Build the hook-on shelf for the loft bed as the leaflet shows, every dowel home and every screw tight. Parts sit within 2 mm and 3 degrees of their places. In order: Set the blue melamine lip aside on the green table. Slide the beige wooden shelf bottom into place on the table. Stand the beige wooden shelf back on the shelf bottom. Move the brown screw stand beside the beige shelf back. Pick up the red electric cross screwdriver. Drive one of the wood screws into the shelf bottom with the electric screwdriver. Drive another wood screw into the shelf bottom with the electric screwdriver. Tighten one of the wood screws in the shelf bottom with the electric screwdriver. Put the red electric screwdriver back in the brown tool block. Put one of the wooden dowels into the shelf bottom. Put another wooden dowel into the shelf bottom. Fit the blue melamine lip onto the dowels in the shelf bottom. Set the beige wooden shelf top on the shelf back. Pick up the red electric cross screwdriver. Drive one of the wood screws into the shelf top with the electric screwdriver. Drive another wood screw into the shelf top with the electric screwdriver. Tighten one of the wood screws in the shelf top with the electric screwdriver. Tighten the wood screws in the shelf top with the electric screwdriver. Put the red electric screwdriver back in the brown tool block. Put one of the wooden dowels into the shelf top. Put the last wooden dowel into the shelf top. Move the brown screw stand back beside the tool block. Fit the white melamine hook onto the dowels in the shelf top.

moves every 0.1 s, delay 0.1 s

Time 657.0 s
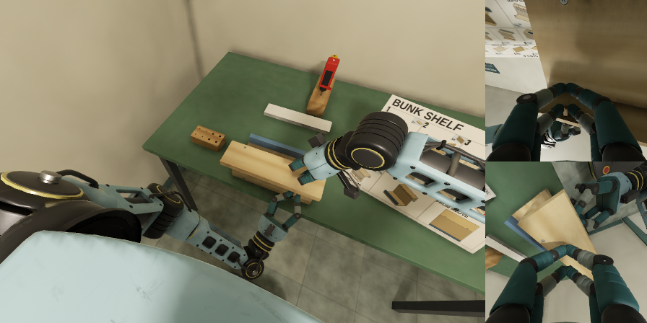C557 R536620319475591534419500441000t518496629i519504630m481505630r481496630e607570251 L535645313556455569422499563000t519506631i519493631m481490632r481510632e452618292 E527556

L499500499
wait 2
L500498499499501499500
L500497499
L500496499
L499496499500501500500
L499495499
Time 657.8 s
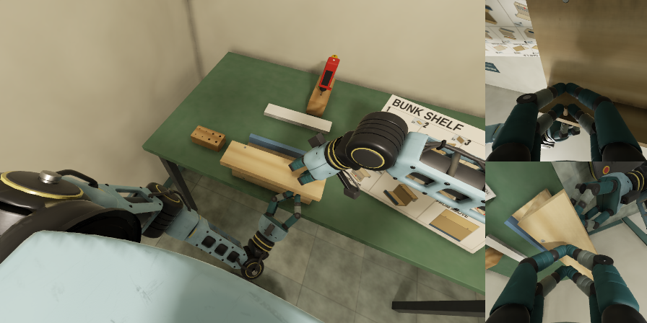C557 R536620319475591534419500441000t518496629i519504630m481505630r481496630e607570251 L535645312556455569423500563000t519506631i519493631m481490632r481510632e452618293 E527556

L500495499
L500495499
L500496499
L499496499
L499496499
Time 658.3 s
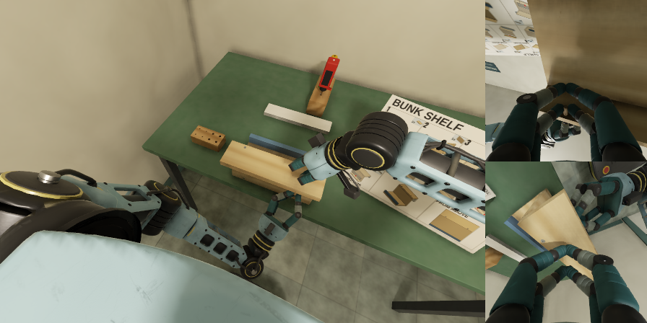C557 R536620319475591534419500441000t518496629i519504630m481505630r481496630e607570251 L535643312557456569423500564000t519506631i519493631m481490632r481510632e451617294 E527556

hold
hold
hold
R499502499 Lr500495498
R498504499 Lt500501499i500500499m500503498r500497498
R498508500 L500501500t500506500i500495500m500498499r500502499
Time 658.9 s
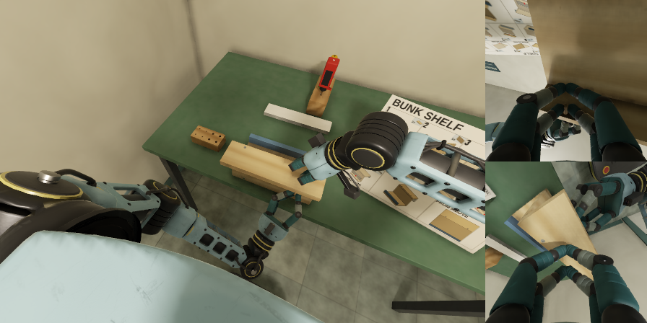C557 R536620319475591534419500441000t518496629i519504630m481505630r481496630e607570251 L535643312557455569423500564000t519506631i519493631m481490632r481510632e450617294 E527556

R498509500 L500504500t500509500i500492500m500495499r500505499
R498509500 L500508500m500495500r500506500
R498508500 L500511500m500496500
L500511500m500498500r500502500
L500509500
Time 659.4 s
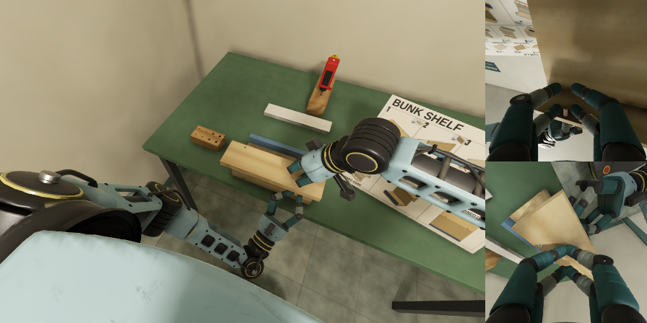C557 R535623320475591534419500441000t518496629i519504630m481505630r481496630e607572251 L535645313557455569423500564013t519515631i519485631m481485631r481515631e452617293 E527556

L500506500
hold
hold
Lt500495500i500505500m500505500r500495500
hold
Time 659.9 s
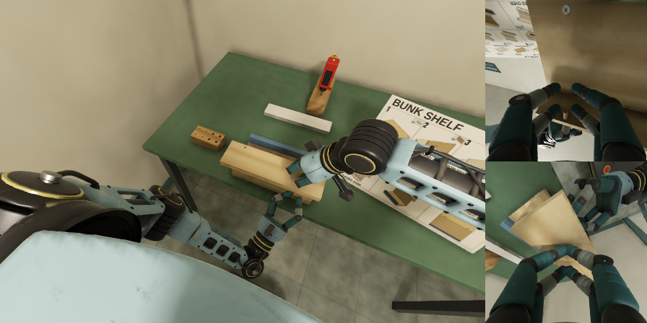C557 R535624320475591534419500441000t518496629i519504630m481505630r481496630e606572251 L536647313557455569423500564014t519515631i519485631m481484631r481515631e453618291 E527556

Lt500495500m500505500r500495500
Lt500495500i500505500m500505500r500495500
Lt500495500i500505500m500505500r500495500
Lt500495500m500505500r500495500
L499499499t500498500m500503500r500498500
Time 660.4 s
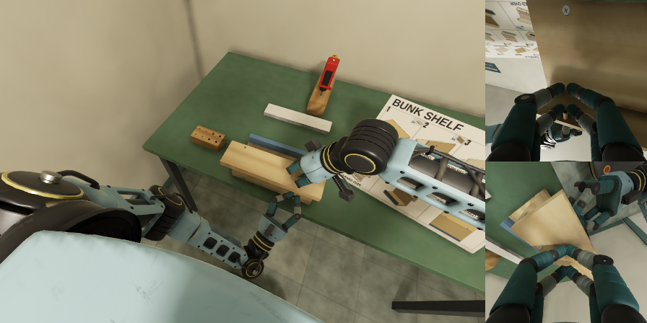C557 R535624320475591534419500441000t518496629i519504630m481505630r481496630e606572251 L536648313557455569423500564000t519507631i519491631m481491631r481508631e453618291 E527556

L499496499t500491495i500515493m500514493r500485493
L499492500t500478487i500532479m500532479r500468478
L499492500t500469476i500543460m500543460r500457459
L499493500t500467473i500545454m500544454r500455453
L500494500t500468474r500456454
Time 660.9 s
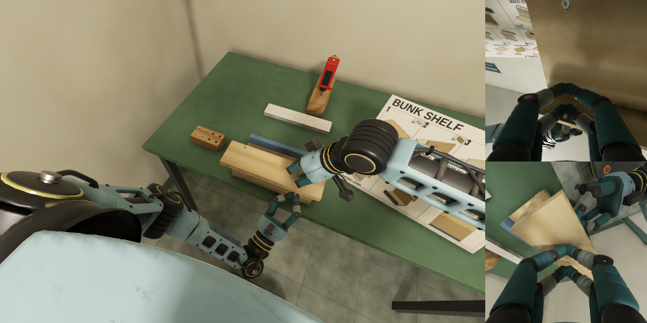C557 R535624320475591534419500441000t518496629i519504630m481505630r481496630e606572251 L535646313557456569423500564000t519503630i519494631m481495630r481504630e452618292 E527556

L500494500t500469475
R499501499 L500494500
R499502499 L500494499
R499504499 L500493500
R499506499 L501493500m500543455
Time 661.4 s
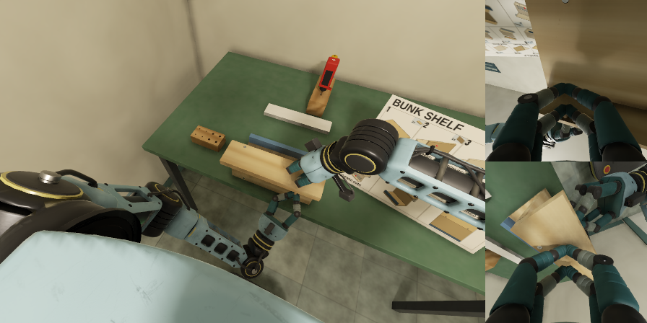C557 R535624320475591534419500441000t518496629i519504630m481505630r481496630e606572251 L535645313557455569423500564000t519503629i519494631m481496630r481504630e451617293 E527556

R498507500 L501493500
R499509500 L501493500
R499510501 L501492501
R499511501i500456455 L501491501
R499512501
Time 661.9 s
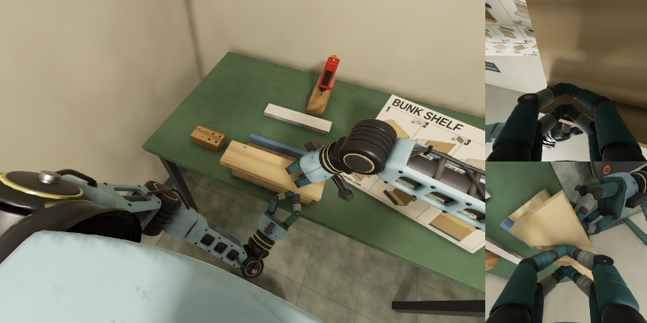C557 R535624320475591534419500441000t518495629i519504630m481505630r481496630e606572251 L535644313557455569423500564000t519503629i519494631m481496630r481504630e451617294 E527556

L501491501
R499513501
Ri500457456
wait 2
R500511500 L501494500
R500509500 L501495500
R500506499 L501496500
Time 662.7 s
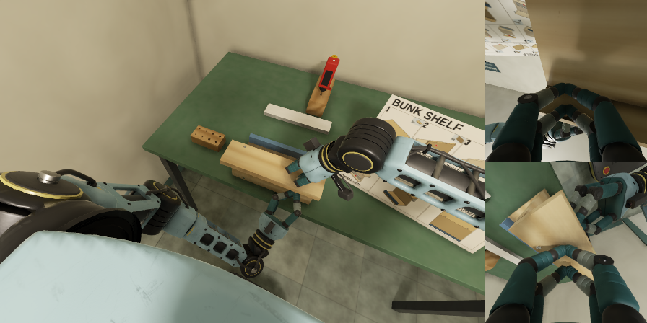C557 R535624320476591533419500441000t518495629i519503629m481505630r481496630e606572252 L535643313557455569423500564000t519503629i519494631m481496630r481505630e450617294 E527556

R500504499 L500497500
R500502499 L500499500
R501498498 L499501499t500470476i500544455m500543457r500456455
R500490498 L499504499t500477484i500538469m500536470r500463469
R500482498 L498508499t500495496i500515491m500513492r500486491
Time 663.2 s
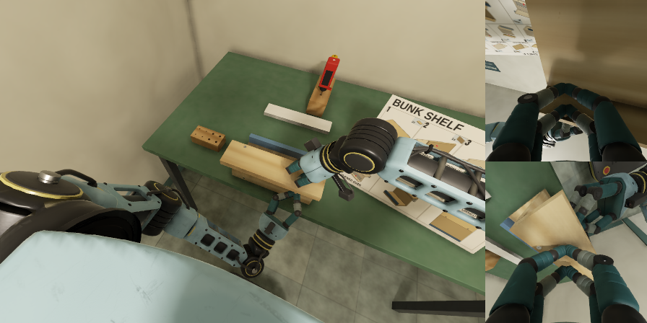C557 R535624320476591534419500441000t518495629i519504630m481505630r481496630e606572251 L535643313557455569423500564000t519503629i519494631m481496630r481504630e451617293 E527556

R499483499i500456454 L499513499t500509502i500495500m500493501r500507500
L499518499t500509502i500493501m500492501r500508501
R499497500 L500518499t500510502i500490501m500490501r500510501
L499515500
L500509500
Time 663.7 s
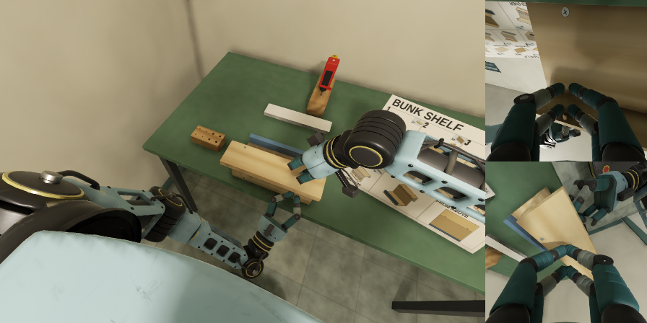C557 R535619320475591534419500441000t518495629i519504630m481505630r481496630e607570251 L535649313557455569423500564008t519513631i519489631m481488631r481511631e454619290 E527556

hold
hold
L499500499
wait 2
R500499499
R500498499 L499500498
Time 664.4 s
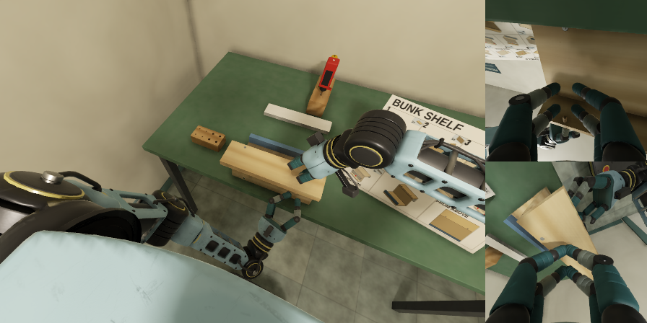C557 R535619320475591534419500441000t518495629i519504630m481505630r481496630e607570251 L535651313557455569423500564016t519516632i519484631m481484631r481516631e455619289 E527556

R500490498 L496501490
R502481497t501532476i500456455m500456455r500543455 L490502481t500501500i500498500m500499500r500502500
R510470492t501524484i500464469m500464469r500536469 L477503473499500500500e487503496
R520463485t500506496i500487491m500487491r500513491 L464504471498500500500t500505500i500495500m500495500r500505500
R534465477t500488501i500511500m500511500r500489500 L449503483496501500500
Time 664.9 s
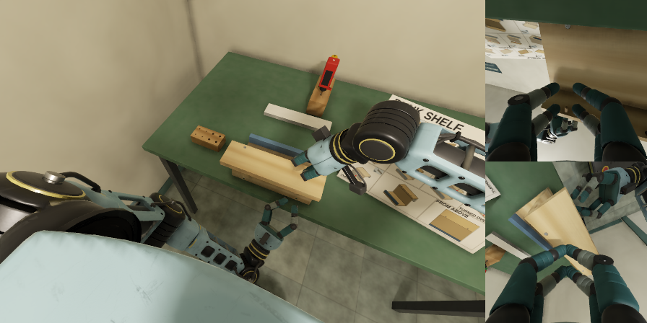C557 R537613319475591534419500441000t519495629i519504630m481505630r481496630e608568250 L531652307557456569423501564018t519517632i519483631m481483631r481517631e453620287 E527556

R546471471t500491502i500509501m500509501r500491501e528484456 L439501500495502499500t500504500i500496500m500495500r500504500
R554477467t500483502i500519501m500518501r500482501 L433499517492502499500t500505500i500495500m500494500r500505500
R555480466t500493501i500510501m500509501r500491501 L431498526489503499500i500495500r500505500
R549482469t500488500i500514500m500514500r500486500 L432496530485503499500t500507500i500493500m500493500r500507500
R539486475t500492500i500509500m500509500 L435494532481504499500t500504500i500495500m500496500r500505500e443462525
